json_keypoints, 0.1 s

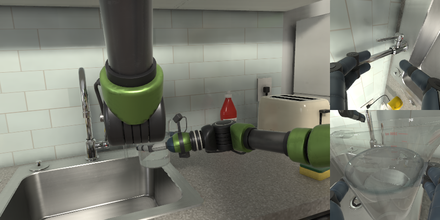R 604 70 103, 85 50 -18, 51 -86 0, 103, tips 0 -60 146, 12 61 146, -12 60 147. L 716 185 213, 76 24 -61, -63 0 -78, 49, tips 0 34 145, 12 -33 147, -12 -33 147. Camera -119 259 344, 94 -30 -18, -32 -95 -6
{"right": {"points": [502.1, 10.2, 124.8, 572.5, 123.1, 102.6, 635.0, 16.9, 102.9], "thumb": [0.0, -59.7, 145.7], "index": [11.5, 61.4, 146.2], "middle": [-11.5, 59.8, 147.1]}, "left": {"points": [625.7, 156.2, 285.5, 694.8, 185.3, 185.6, 738.1, 185.2, 239.6], "thumb": [0.0, 33.7, 145.4], "index": [11.5, -32.7, 146.9], "middle": [-11.5, -32.6, 146.7]}}

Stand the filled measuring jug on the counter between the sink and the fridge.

{"right": {"points": [496.5, -58.4, 127.2, 571.4, 47.7, 105.9, 625.8, -45.8, 106.1], "thumb": [0.0, -25.8, 145.6], "index": [11.5, 37.3, 147.6], "middle": [-11.5, 32.7, 148.1]}, "left": {"points": [623.5, 155.4, 285.7, 693.1, 185.3, 186.4, 736.1, 185.3, 240.6], "thumb": [0.0, 33.4, 145.6], "index": [11.5, -32.2, 146.8], "middle": [-11.5, -33.0, 146.7]}}
